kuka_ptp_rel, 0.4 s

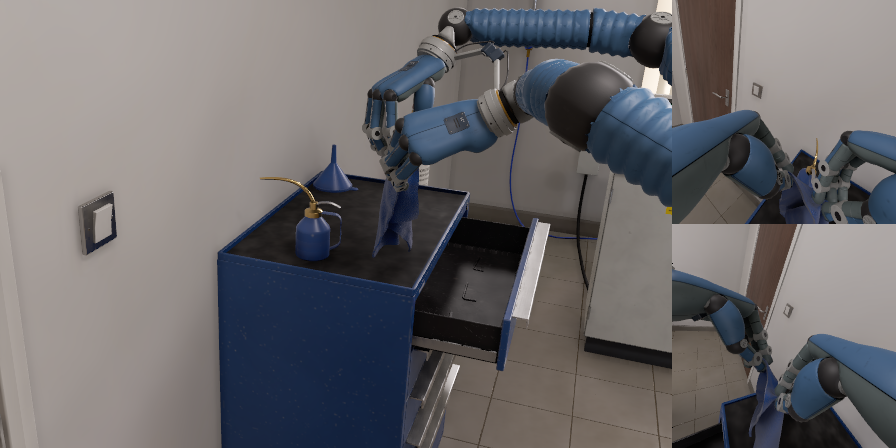R joints 125 51 48 63 -28 -63 -48, 773 -455 396, -6 19 -98, 70 71 9, 0, tips 27 64 198, 38 88 201, 7 84 199, -22 85 194. L joints 112 -22 75 64 62 81 -24, 753 -356 405, 52 -47 -71, -67 -74 0, 0, tips 26 -62 198, 37 -84 201, 7 -80 198, -22 -81 194. Torso joints 333. Camera 411 1042 840, 30 -88 -37, -94 -33 4

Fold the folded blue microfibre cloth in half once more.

R: GRIP(18.5)
R: SET_thumb({thumb_x -1.2, thumb_y -16.4, thumb_z 2.5})
R: SET_index({index_x 0.7, index_y 11.5, index_z 0.4})
R: SET_middle({middle_x -0.2, middle_y 6.8, middle_z 0.6})
R: SET_ring({ring_x 0.0, ring_y 4.8, ring_z -0.1})
